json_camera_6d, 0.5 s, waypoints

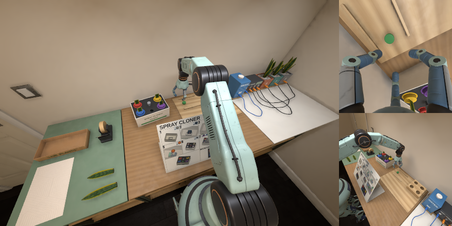R 90 -136 891, -1 64 77, -65 58 -49, 65, tips 0 -41 146, 36 20 146, -35 20 146. Base. Head -18 50. Camera 709, 0 -64 -77
{"arm": {"position": [0.090, -0.136, 0.891], "rotation": [0.756, 0.504, -0.418, -0.655, 0.576, -0.489], "gripper": 0.065, "thumb": [0.000, -0.041, 0.146], "index": [0.036, 0.020, 0.146], "middle": [-0.035, 0.020, 0.146]}, "base": [0.000, 0.000, 0.000], "head": [-0.316, 0.873]}

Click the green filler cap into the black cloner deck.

{"arm": {"position": [0.122, -0.123, 0.921], "rotation": [0.760, 0.498, -0.418, -0.650, 0.581, -0.490], "gripper": 0.065, "thumb": [0.000, -0.041, 0.146], "index": [0.036, 0.020, 0.146], "middle": [-0.035, 0.020, 0.146]}, "base": [0.000, 0.000, 0.000], "head": [-0.313, 0.872]}
